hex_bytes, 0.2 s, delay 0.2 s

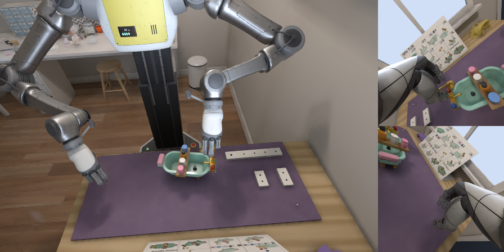R -381 660 388, 0 100 0, 62 0 -79, 39, tips 14 23 134, 26 78 135, 7 79 135, -11 44 71. L 40 569 440, 0 100 -3, 5 3 100, 30, tips 15 -27 134, 26 -74 135, 7 -74 135, -11 -43 71. Base. Camera 780, -4 72 69, 100 5 0

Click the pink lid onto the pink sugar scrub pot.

8008008008008008009E9800800800800800800800800800800800800800800800800800800B7F8087EC80080080E7FF800800800800800800800800800
